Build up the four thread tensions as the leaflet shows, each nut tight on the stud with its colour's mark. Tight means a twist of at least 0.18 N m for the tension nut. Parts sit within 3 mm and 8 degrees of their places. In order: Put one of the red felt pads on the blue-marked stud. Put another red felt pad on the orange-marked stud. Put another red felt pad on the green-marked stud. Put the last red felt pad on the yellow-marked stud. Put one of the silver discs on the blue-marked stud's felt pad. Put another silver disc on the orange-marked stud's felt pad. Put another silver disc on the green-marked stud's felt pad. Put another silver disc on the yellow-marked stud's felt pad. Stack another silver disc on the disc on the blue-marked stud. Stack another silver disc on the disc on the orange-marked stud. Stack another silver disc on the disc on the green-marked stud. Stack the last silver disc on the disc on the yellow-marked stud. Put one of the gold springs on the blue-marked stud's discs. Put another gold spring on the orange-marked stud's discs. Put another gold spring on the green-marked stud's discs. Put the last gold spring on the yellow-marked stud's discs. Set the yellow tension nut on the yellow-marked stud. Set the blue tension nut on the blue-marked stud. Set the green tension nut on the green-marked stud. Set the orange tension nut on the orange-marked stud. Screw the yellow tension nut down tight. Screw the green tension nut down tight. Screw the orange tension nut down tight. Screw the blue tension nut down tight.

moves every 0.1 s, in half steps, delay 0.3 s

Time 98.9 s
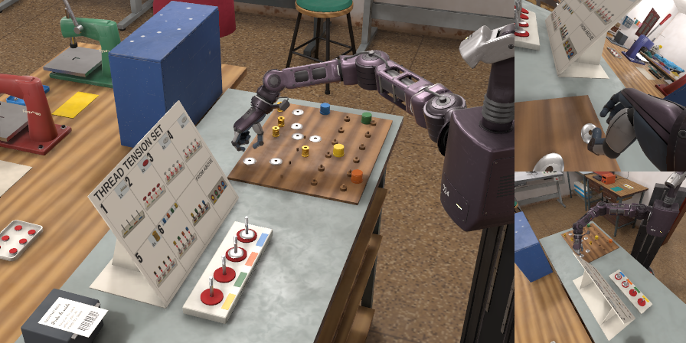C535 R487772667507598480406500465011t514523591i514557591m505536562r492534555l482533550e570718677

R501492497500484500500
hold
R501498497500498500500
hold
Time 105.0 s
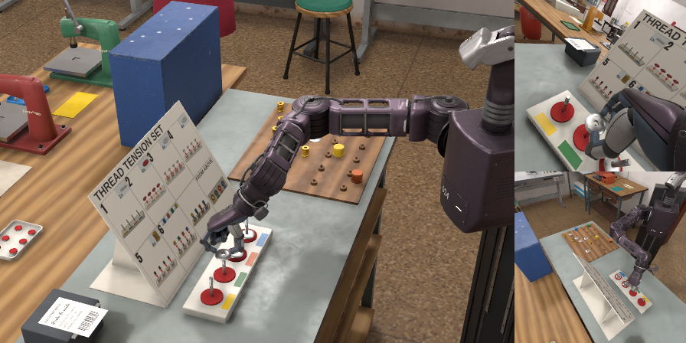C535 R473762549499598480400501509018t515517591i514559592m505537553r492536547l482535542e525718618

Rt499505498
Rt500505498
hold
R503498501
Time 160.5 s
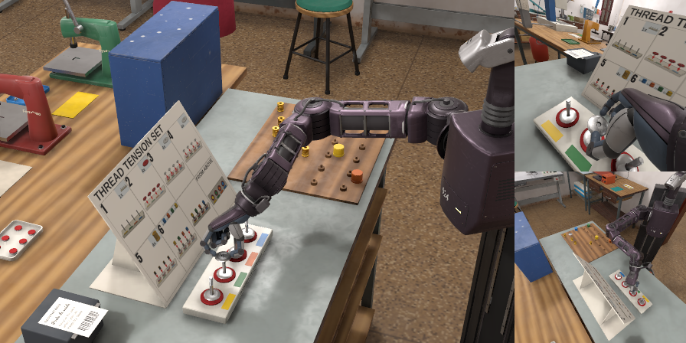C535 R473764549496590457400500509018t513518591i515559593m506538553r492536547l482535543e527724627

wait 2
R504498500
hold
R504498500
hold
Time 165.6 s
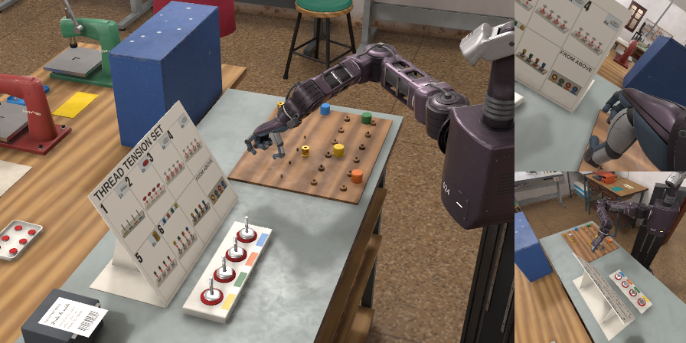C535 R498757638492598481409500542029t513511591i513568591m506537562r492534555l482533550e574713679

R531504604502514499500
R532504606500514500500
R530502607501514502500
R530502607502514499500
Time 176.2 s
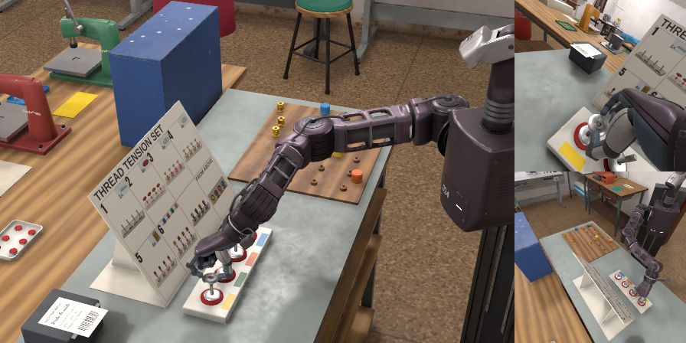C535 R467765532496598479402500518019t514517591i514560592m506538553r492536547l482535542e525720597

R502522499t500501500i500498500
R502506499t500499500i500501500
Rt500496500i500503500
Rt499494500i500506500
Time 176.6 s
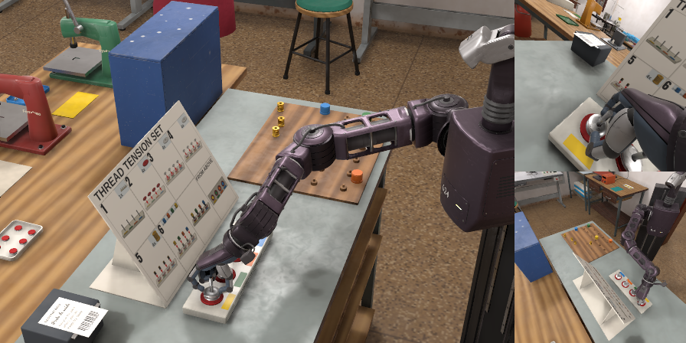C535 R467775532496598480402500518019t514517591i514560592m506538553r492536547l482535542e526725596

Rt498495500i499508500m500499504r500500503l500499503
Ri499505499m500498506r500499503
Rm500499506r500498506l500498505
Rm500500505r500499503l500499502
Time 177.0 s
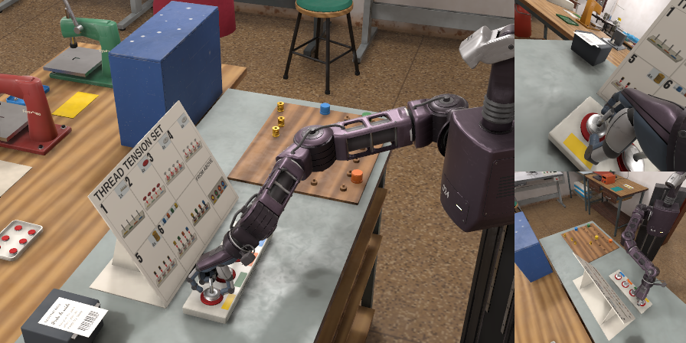C535 R467775532496598479402500518026t513512591i514564592m506538553r492536547l482535543e526726596

Rt501500499r500500503l500500501
Rm499500503r500500502l501500501
Rr500499502
Rm500500501r500500502
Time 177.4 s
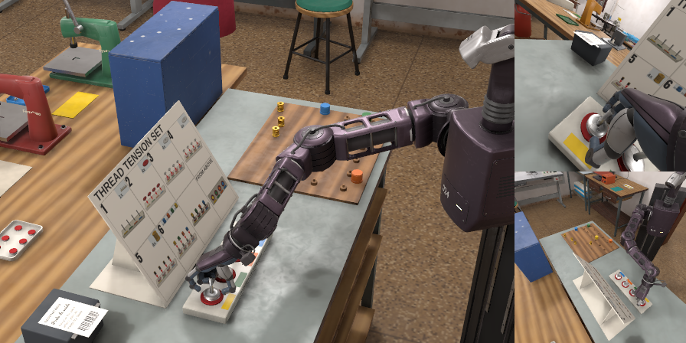C535 R467775532496598479402500518029t512511591i513568591m506537560r492534552l482533547e526726596

R504494499l500500501
R504474499r500500501l500500501
R502448499l500500502
R503420503e495454509
R508408514
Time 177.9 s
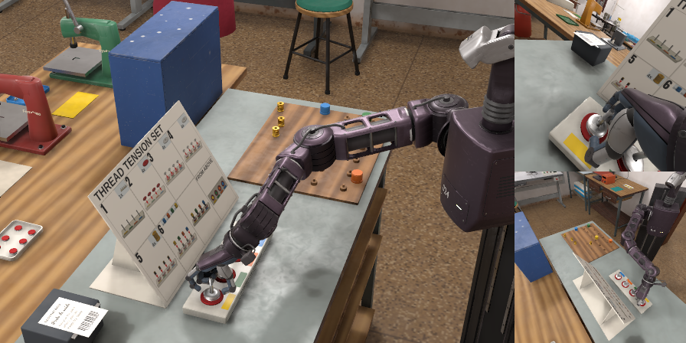C535 R467775532496598479402500518029t513511590i513568591m505537562r492534555l482533548e526726596

R521424546502498499500
R535456576504498499500
R541478598504498499500
R544492603504498499500
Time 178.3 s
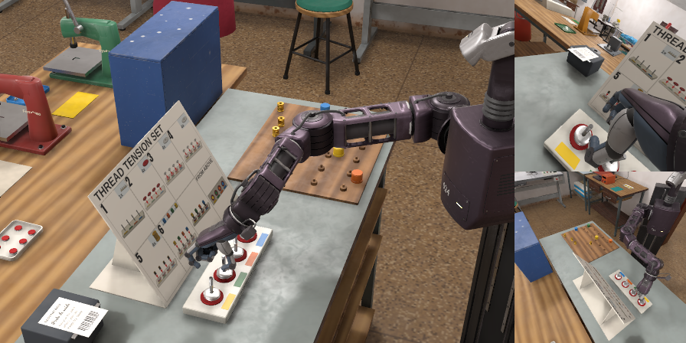C535 R468758534496598480402499518029t513511590i513568591m505537562r492534556l482533550e525717599

R545498601506500498500
R545502601506500498500
R544504599506498498500
R545504601506498498500
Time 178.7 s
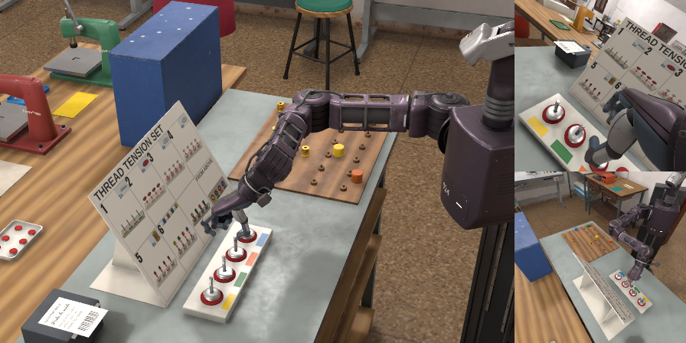C535 R476754555496598482401499516029t513511590i513568591m505537562r492534556l482533550e525715620

R545504601506498498500
R545504601506498498500
R545504601506498498500
R545504601506498498500
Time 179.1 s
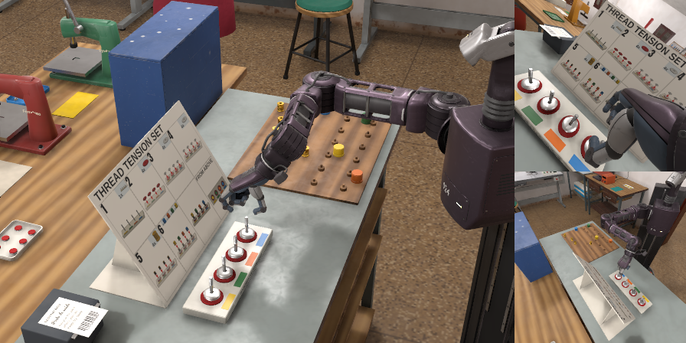C535 R485755577497599485401499516029t513511590i513568591m505537562r492534556l482533550e532714641

R545504601506498498500
R545504601506500498500
R544502599506500498500
R544502599506498498500
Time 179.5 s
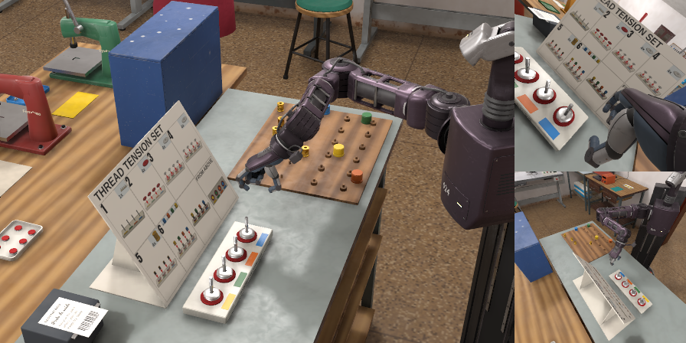C535 R495755599498599489401499514029t513511590i513568591m505537562r492534556l482533550e546714660

R544502599506498498500e602498556
R542504599506498498500e605508546
R542502599
R542502599504498500500
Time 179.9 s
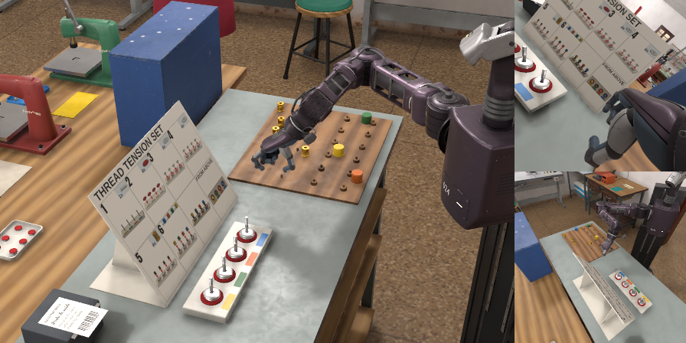C535 R504756620499600492401500513029t513511590i513568591m505537562r492534556l482533550e565714675

R542502599506498500500
R542504599
R542506599504500499500
R541508598504500500500
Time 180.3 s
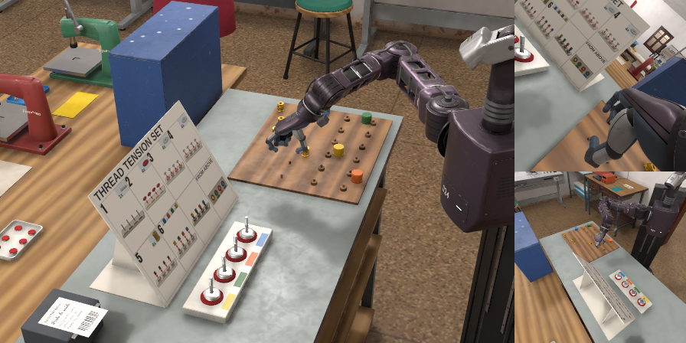C535 R513757642499600495401500512029t513511590i513568591m505537562r492534556l482533550e587714683

R538514590504500500500
R534520579504500499500
R523526558504498499500
R513528533
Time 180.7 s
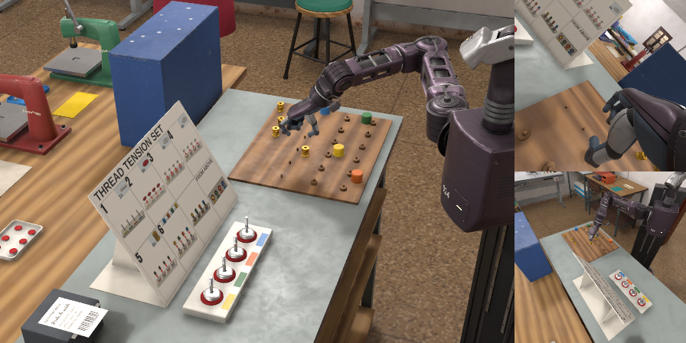C535 R522758664499600498401499511029t513511590i513568591m505537562r492534556l482533550e607711684

R505520513
hold
hold
hold
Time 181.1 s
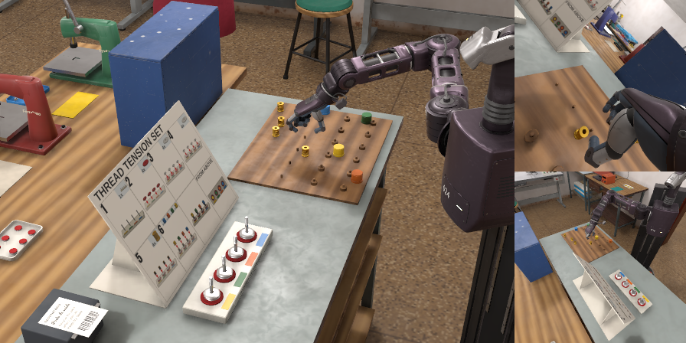C535 R527764675500600500401500510029t513511590i513568591m505537562r492534556l482533550e615710683

hold
hold
R496500495
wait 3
Rt500500501i500501502
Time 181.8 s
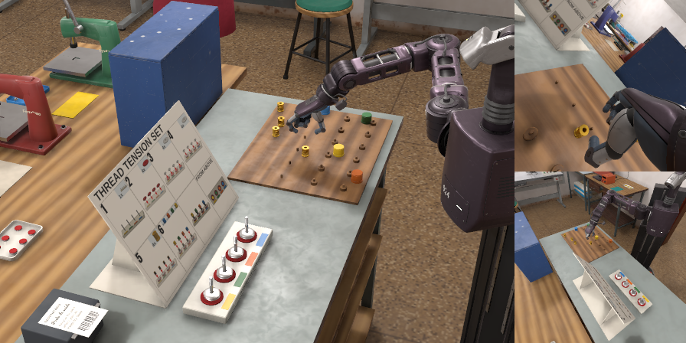C535 R526764675500600500401500510029t513511590i513568591m505537562r492534556l482533550e615710683

Rt501497506i501505508m499501509
Rt502490512i502513513m499510528
Rt499483511i505517510m499535539
Rt500483506i505511505m501546531
Rt501489501i503504501m501541513
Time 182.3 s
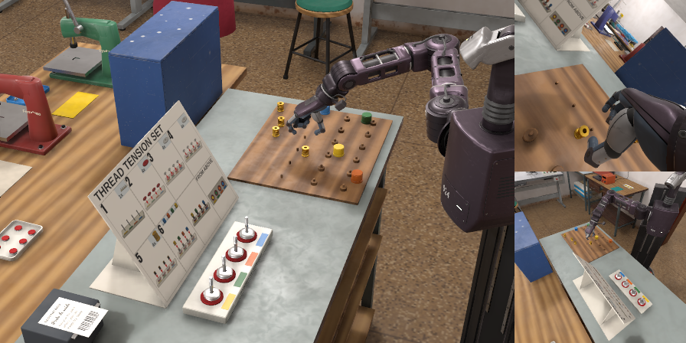C535 R526764675500600500401500510033t514509595i513572597m505537568r492534556l482533550e615710683

Rt500496500i503502500m501523502
Rt499498500
Ri501502499
hold
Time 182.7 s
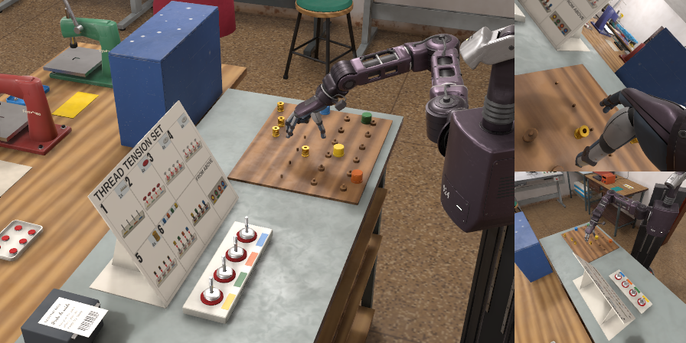C535 R526764675500600500401500510081t514490603i519587605m505586605r492534556l482533550e615710683

R499502498t500512501i500488501m500488500
R501506497
R500512496t500514501i500491500m500489500
R500514496t499512500i500492499m500488500
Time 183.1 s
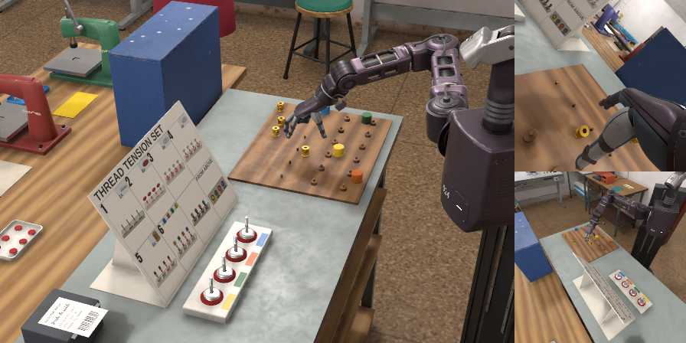C535 R526764675500600500401500510081t513490603i519586605m505589605r492534556l482533550e615710683

R499514496t499512500i500491500m500488500
R499516498t500511500i500490500m500488500
R499524498t500504500i500496500m500495500
R499532498t500503500i500495500m500496500
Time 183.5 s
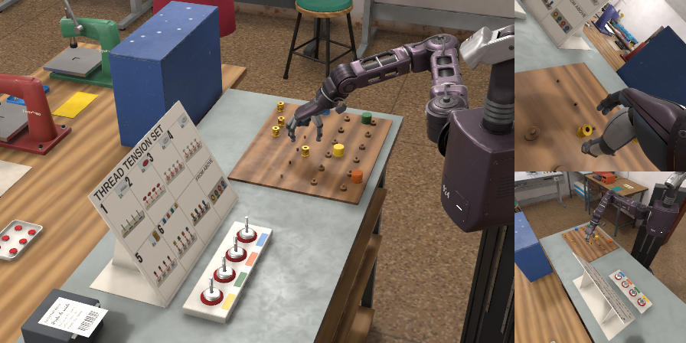C535 R526767674500600500401500510052t513508605i520572606m505572606r492534556l482533550e615710683

R499532498i500497499m500498499
R499524498t501508499i500494499m500495499r500500498l500500499
R499514498t500503500i500498500m500498500r500500499l500499500
R501506497t500499500i500501500m500501500r500500501
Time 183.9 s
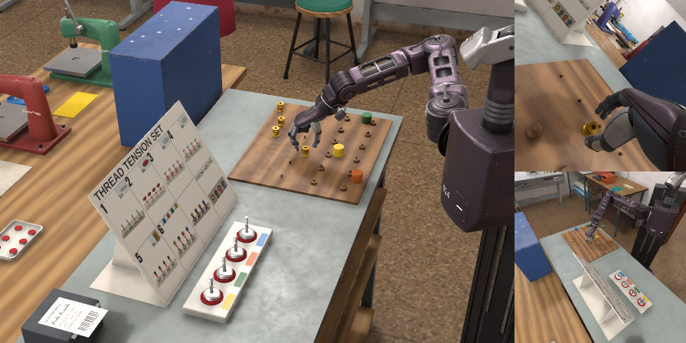C535 R526773674500600500401500510036t512515605i520564606m505563606r492534556l482533550e613710683

Rr500500501
Rt500498500
Rt500512500i500489500m500489500l500501500
hold
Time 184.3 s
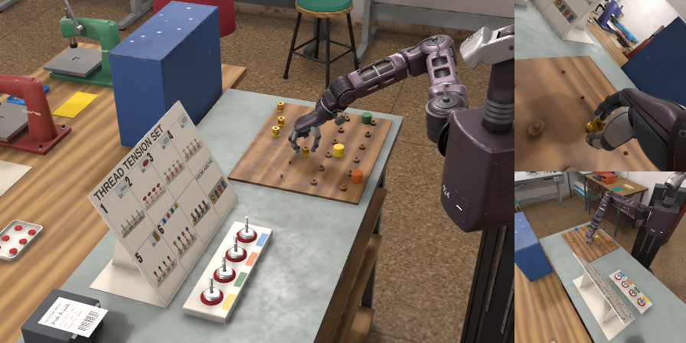C535 R526775674500600500401500510032t513517605i520562605m505561605r492534555l482532550e612711683

Rt500508500m500492500
Rt500506498i500498499m500498499
Rt501512496i499497499m500496498r500500498l501500498
Rt502518493i499493497m500493496
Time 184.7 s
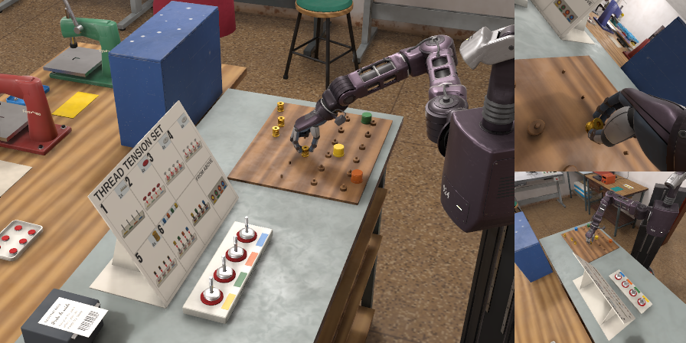C535 R526775674500600500401500510015t513525605i520553605m505553605r492534555l482533550e613711683

R499494498t501516494r500500497l501500498
R499486498t501515495i499491497m499491497l500500498
R499474498r500500498l500500498
R500458496t500509498i499494499m500494498r500500498l500500498
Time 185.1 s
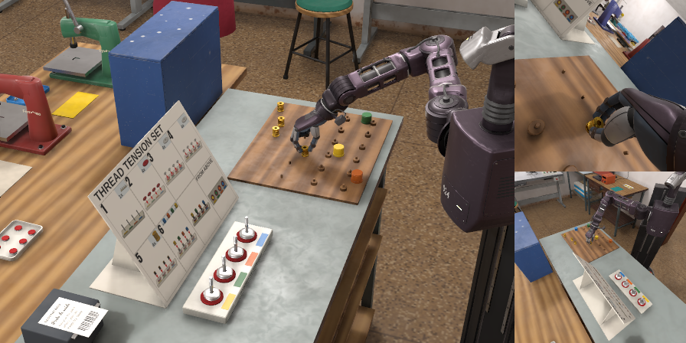C535 R526775674500600500401500510012t513528604i520553605m506553605r492534554l482533548e613711683

R500460496t500509497i499495499r500500498l500500498
R499480498t500510497r500500498e506502500
Rr500500498l500501498e500506500
hold
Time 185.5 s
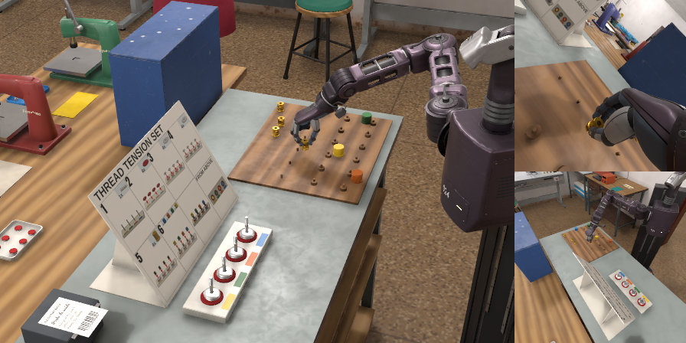C535 R526769674500600500401500510012t513528604i520552605m505553605r492534551l482533546e614710683

hold
R493478483r500501499l500501499
R486462465500498500500
R473460438500496500500
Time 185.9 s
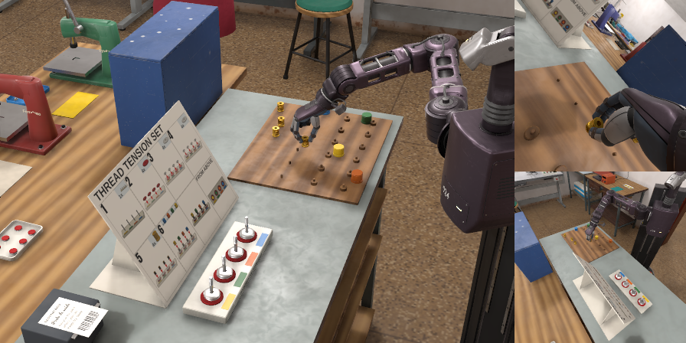C535 R526767675500600500401500510012t513528604i520552605m505553605r492533549l482534544e614710683

R461466414500494500500
R455474399500492500500t501511496r499501499
R455482398500492500500t501513496i499494498m500493497
R455486398500490500500t501515495i498493498m499492497
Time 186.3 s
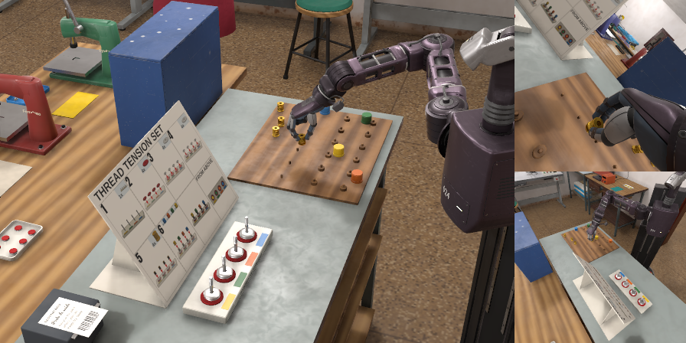C535 R522760665500600500400500508012t513528604i520552605m505553605r492534548l482535543e611710684

R456488395500490500500m499492496r500501499
R456488395500490500500
R456488395500490500500i499492497
R454488396500490500500e393514463
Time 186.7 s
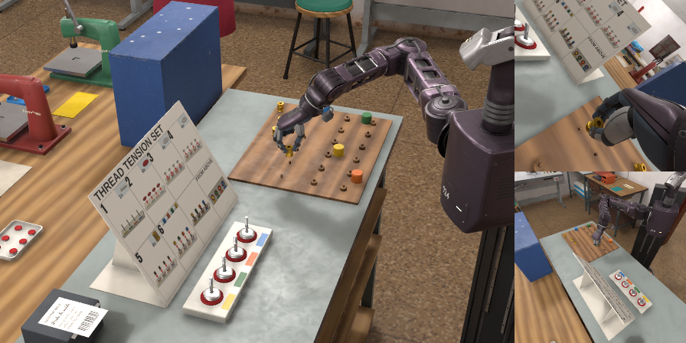C535 R513757644500600500400500502012t513528604i520552605m505553605r491535547l482535543e594712684

R453488394500490500500t500509497i499495498m501494498e396508456
R456490395501490502500e401504447
R457490394499490503500e407498440
R456490395498490501500t500510497m500495498
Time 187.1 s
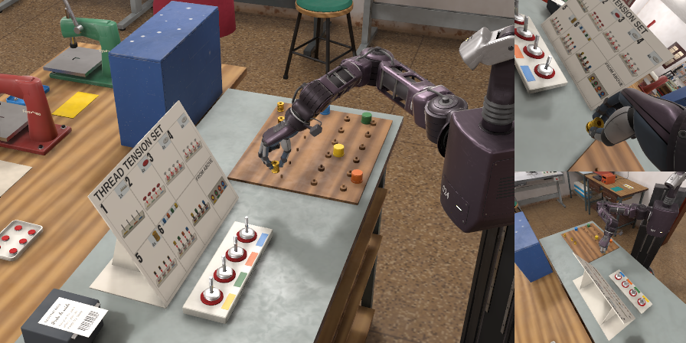C535 R503754622501600500400501495011t513528604i520552605m504552604r491536547l482535543e571716678

R456492397500490500500t500511497m500494498
R461498404501492502500t500513496i499494498m500493497
R466504415501494502500t500515495i499493498
R475516437498496501500m500492497
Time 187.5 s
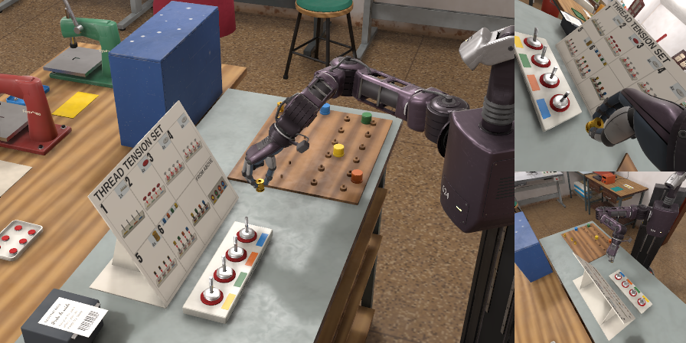C535 R493752600501600500401501487012t513527604i520552605m505553605r491536547l482535543e550716665

R484522459498496501500
R494514481
Rt501510497i499496499m500494497
hold
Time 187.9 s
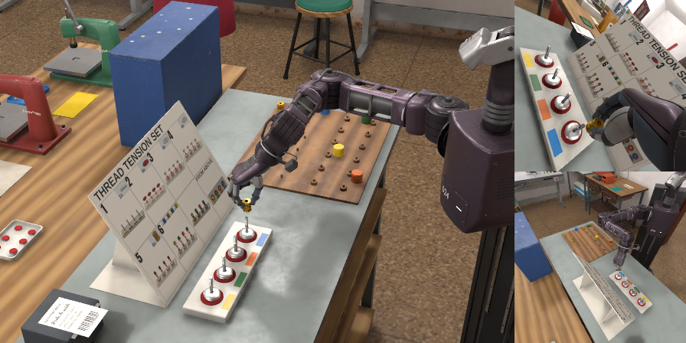C535 R486755584501600500401500483012t512528604i520552605m505553605r491536547l482535543e538717650

hold
R502500499t500510497
hold
R503500501
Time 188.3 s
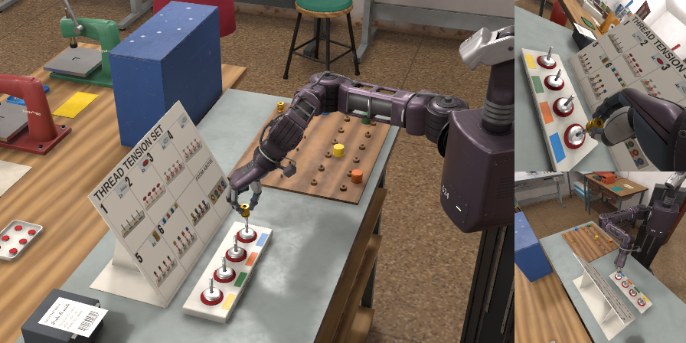C535 R486756582500600500402500483012t513528604i520552605m505553605r491536547l482535543e537718649

R504498500
R504498500
hold
hold
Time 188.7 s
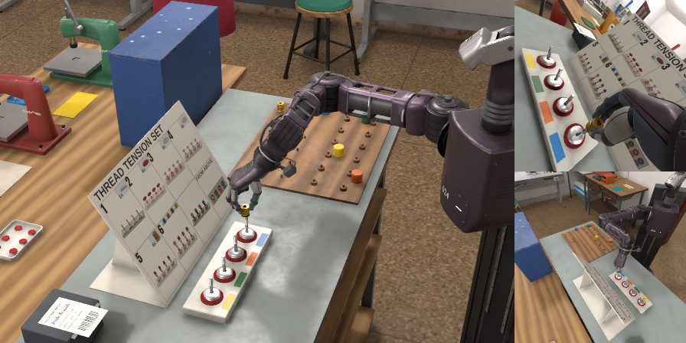C535 R486756583500600500402500483012t513528604i520552605m505553605r491536547l482535543e537718649

hold
R503502497
R503508497e501494502
R503512497e500492500
R503512497e500494500
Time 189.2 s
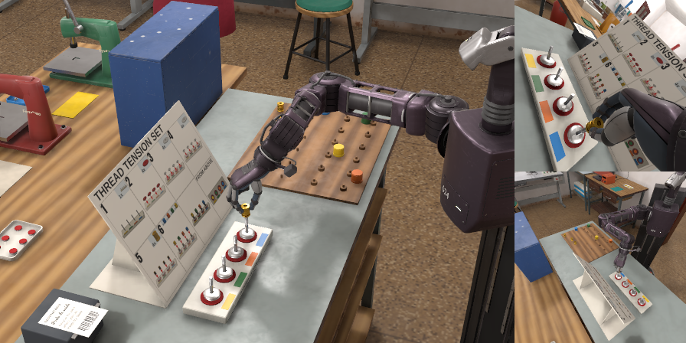C535 R486756583500600500402500483012t513528604i520552605m505553605r491536547l482535543e537718649

hold
R502502499
hold
hold
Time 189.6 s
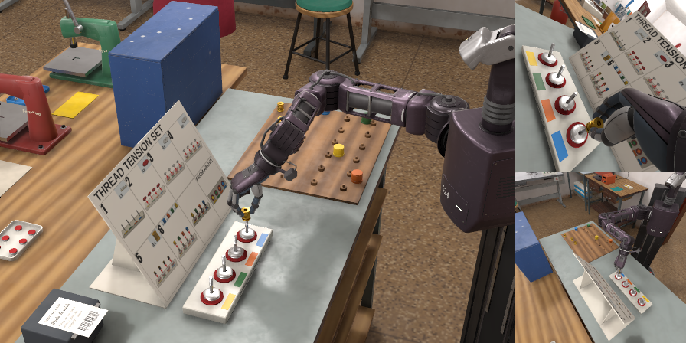C535 R486759582500600500402500483012t513528604i520552605m505553605r491536547l482535543e537717649

R504522499e500498500
R504542499e499500498
R501544497
R501536497t500508498m500495498
R502520499t500503499i500499499m500498499
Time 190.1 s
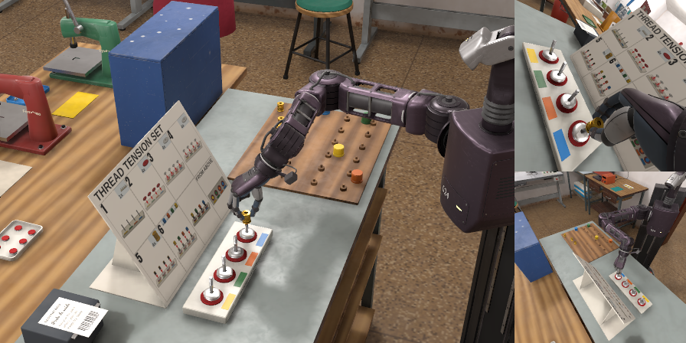C535 R486762583500600500402500483012t513528604i520552605m505553605r491536547l482535543e537717649

R502506499t500499500i500501500m500501500
Rt500497500i500504500m500504500
Rt500495500i500505500m500505500
Rt500490500i500510500m500510500r500500503l501498502
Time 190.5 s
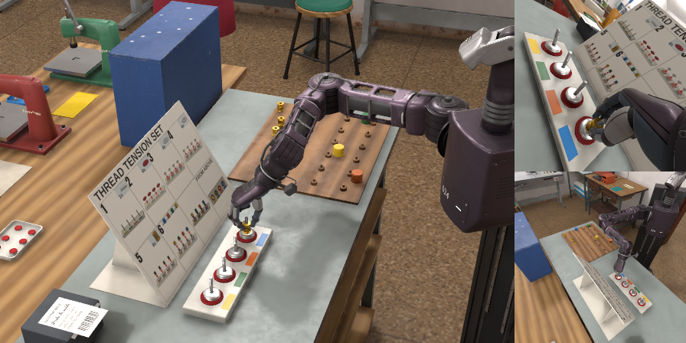C535 R486768583500600500402500483013t512527604i520552605m505553605r491536547l482535543e537719649

Rt500492500i500507500m500506500r500499503l500499502
Rr500498505l500499505
Rr500499503l500499504
Rl500500503
